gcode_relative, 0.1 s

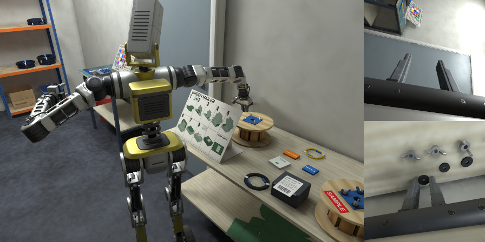R 271 -736 842, 7 -24 -97, 95 31 -1, 20. L 419 394 1129, 91 -41 0, 0 0 100, 50. Base. Camera -1119 223 1620, 84 -29 -46, -34 -94 -2

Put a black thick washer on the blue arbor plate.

T1 G91 G1 X-3.2 Y1.2 Z13.7 A0.0 B0.0 C0.0 S0.4
